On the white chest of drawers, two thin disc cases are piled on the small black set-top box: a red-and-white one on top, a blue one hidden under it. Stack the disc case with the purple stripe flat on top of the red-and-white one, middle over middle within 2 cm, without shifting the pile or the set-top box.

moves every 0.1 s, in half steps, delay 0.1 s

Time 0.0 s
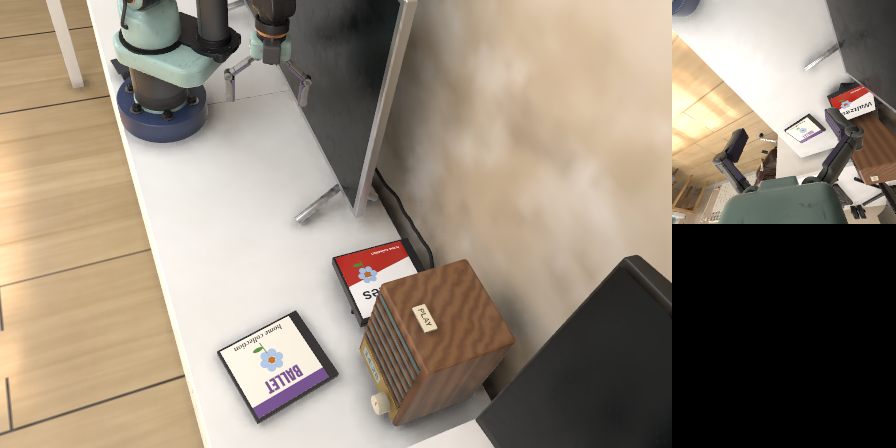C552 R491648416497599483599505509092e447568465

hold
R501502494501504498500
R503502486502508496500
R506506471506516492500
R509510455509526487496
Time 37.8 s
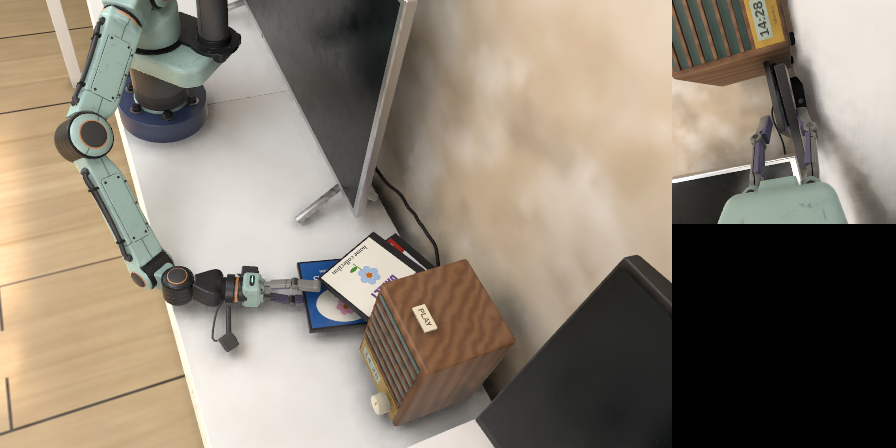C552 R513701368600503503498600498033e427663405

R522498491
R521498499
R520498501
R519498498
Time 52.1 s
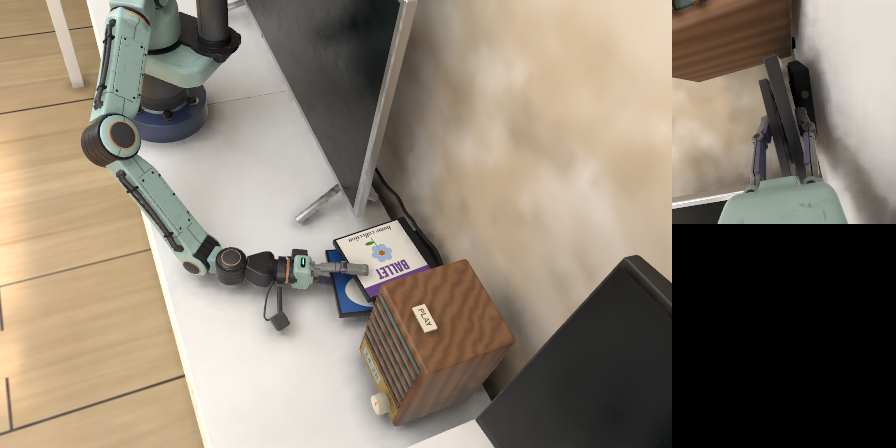C552 R532701377600502500498600499029e436662403

R515498497
R514498498
R513498497
hold
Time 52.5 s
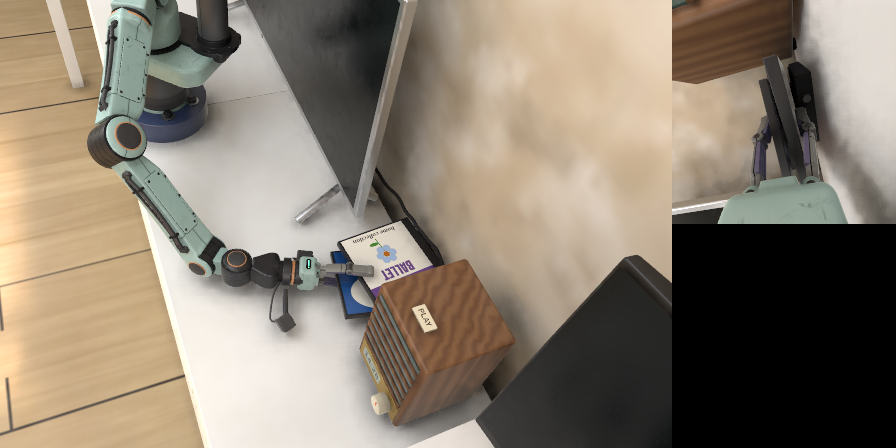C552 R534701377600502500498600499030e438662404

hold
hold
R502500501500500500505
R500500500500500500508
R498502499
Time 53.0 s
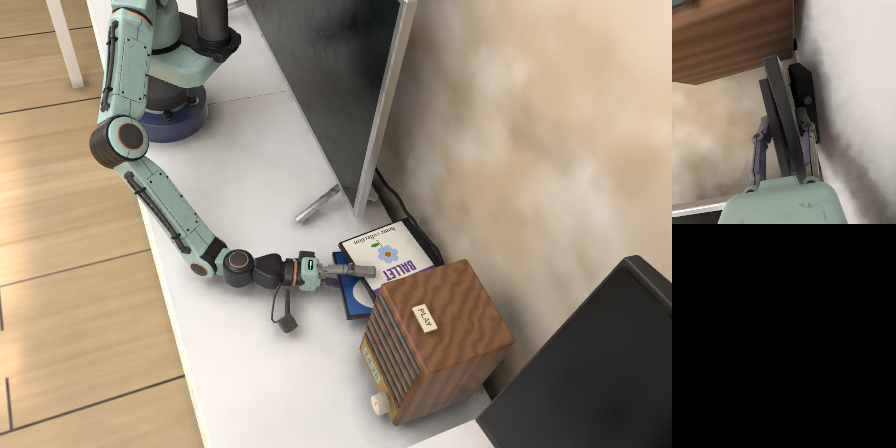C552 R535701377600502500498600498031e439663404

R498504499499500502506
R498508499501500503500
R500508500503500504500
R497506501
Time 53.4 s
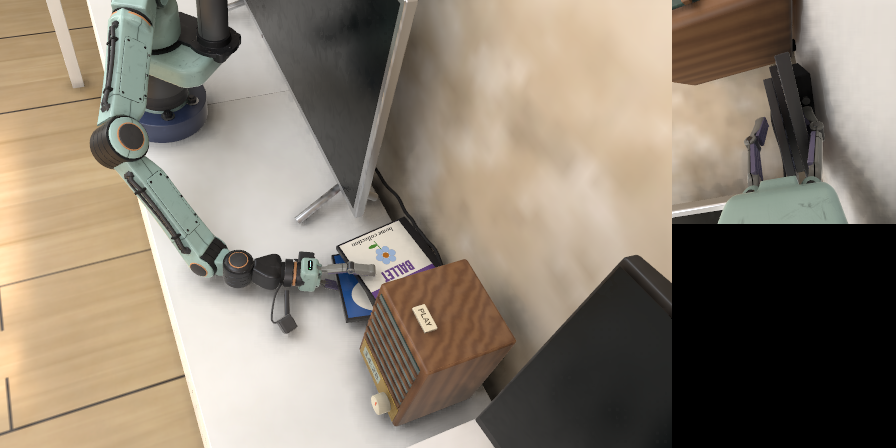C552 R534702376600503500497600498044e439663404

R495502502
R487500500
R480500499
R476500499
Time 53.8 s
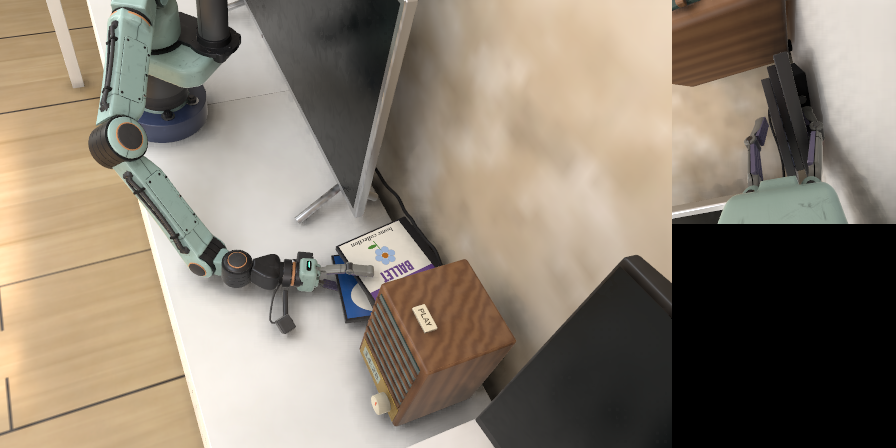C552 R534702377600504500496600500044e438662404

R476500499
R484500501
hold
hold
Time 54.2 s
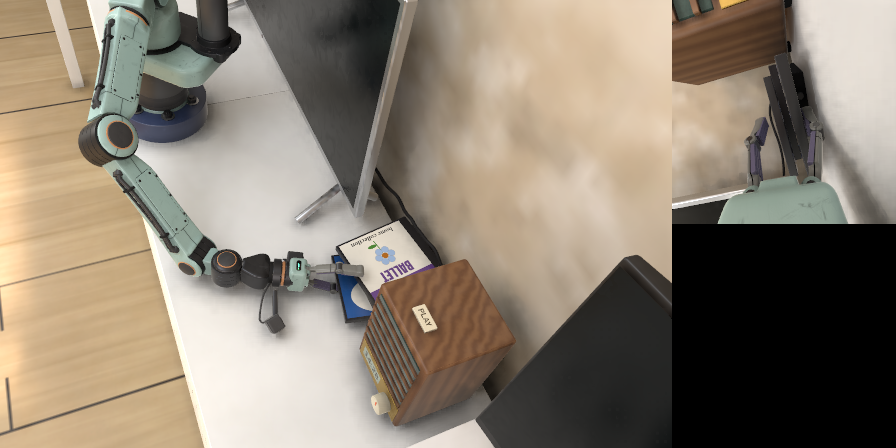C552 R530702376600504500496600500044e435662403

hold
R494500499
R487500500
R474500498
R467500499
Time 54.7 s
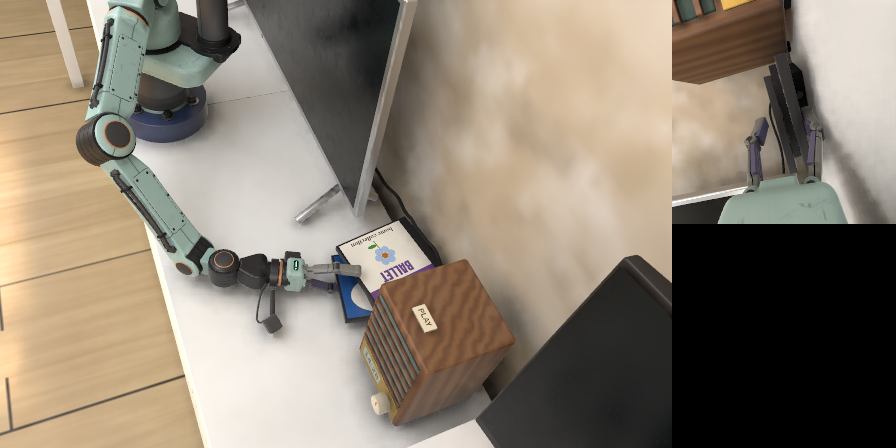C552 R528703376600504500496600500044e434661403

R462500496
R463500497
R466500492
R471498486500500500503
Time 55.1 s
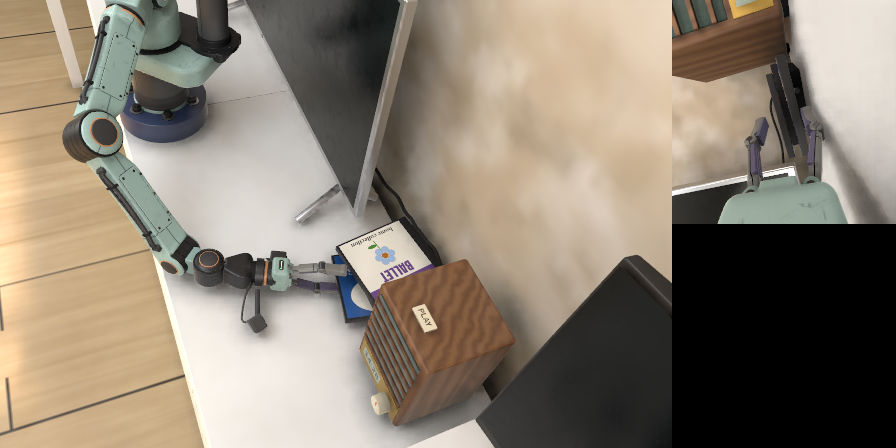C552 R522703376600504500496600500044e429660403

R481494475
R495488466499500497496
R507488463
R514490469
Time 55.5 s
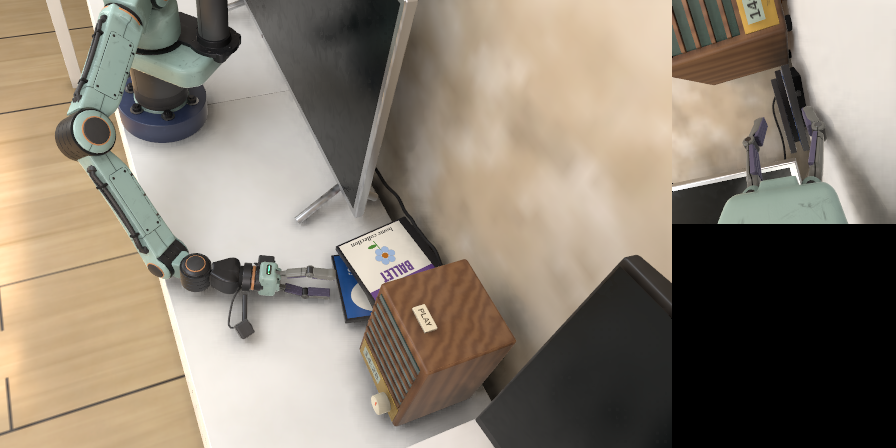C552 R518702372600504500496600499046e428660404

R517494480498500499500
R519496489
R519498498
R517498502
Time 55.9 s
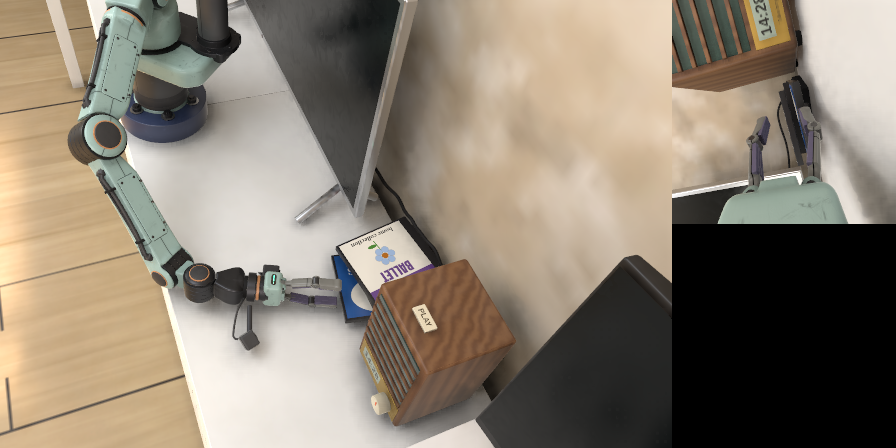C552 R521700368600503500497600498040e431662404

R516500504
R518500505
R518500505
R516500504
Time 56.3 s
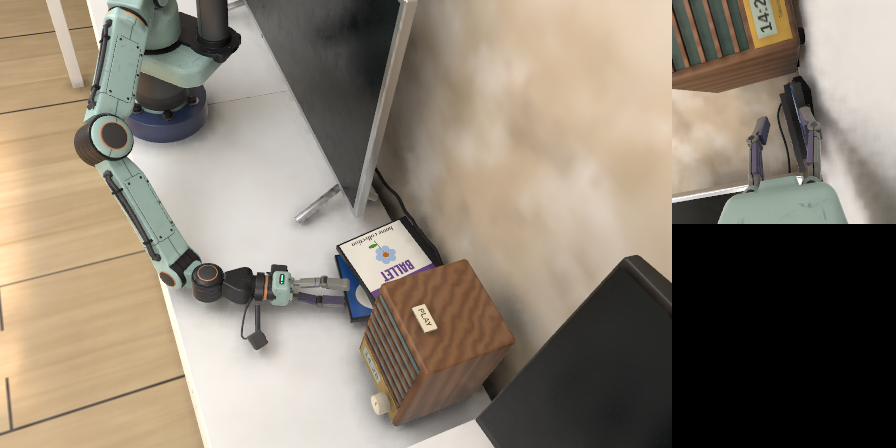C552 R524700368600502500498600498040e434663404

R516500504
R516500504
R513500505
R510500503
